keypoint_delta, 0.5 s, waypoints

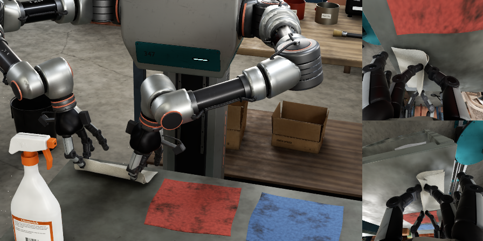R -240 787 1334, 25 96 -9, 37 -1 93, 0, tips 0 -10 145, 23 78 145, 0 7 149, -23 78 145. L -99 787 1277, -25 96 11, -38 1 -92, 0, tips 0 11 145, 23 -78 145, 0 -6 148, -23 -78 145. Camera 1604, 1 45 89, 100 -1 0

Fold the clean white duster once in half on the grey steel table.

R486514469498501497498501497t500513495i500499500m500479489r500499500 L488514468499500498499500498t500487494i500500500m500519490r500500500
